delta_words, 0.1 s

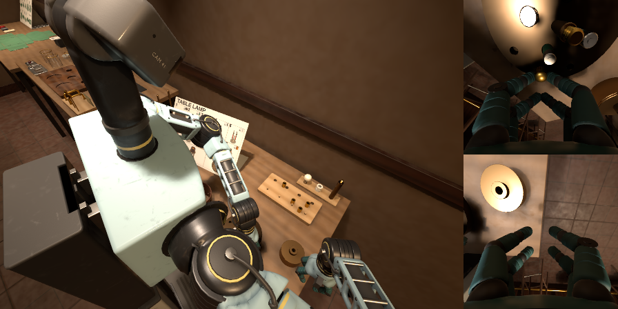R 265 736 175, 0 100 0, 81 0 -59, 24, tips 18 -20 131, 19 20 131, -19 20 131, -19 -20 131. L 69 807 281, 7 98 -20, 95 0 33, 12, tips 18 14 131, 19 -14 131, -19 -5 128, -19 7 128. Base. Camera 857, 2 72 69, 100 -2 0

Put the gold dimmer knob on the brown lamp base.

R right 0 open 1t500500500i500500500m500500500r500500500 L down 8 away 1 tipaway 0 close 12t500488495i500519491m500509495r500490495 B500500500
